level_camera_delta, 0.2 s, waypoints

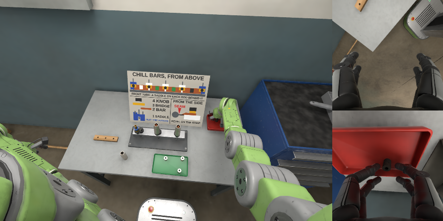R 340 856 547, 11 94 34, -99 8 9, 32, tips 18 -24 147, 18 24 147, -18 28 147, -18 -24 147. L -499 637 181, 0 100 1, 58 0 -82, 126, tips 18 74 147, 18 -74 146, -18 -74 147, -18 74 147. Base. Head 5 55. Camera 1656, 0 82 57, 100 0 0

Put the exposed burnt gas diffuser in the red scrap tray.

R500498499499500500500t500500500i500500500m500500502r500500500 L500500501t500500500i500501500m500500500r500500500 B500500500
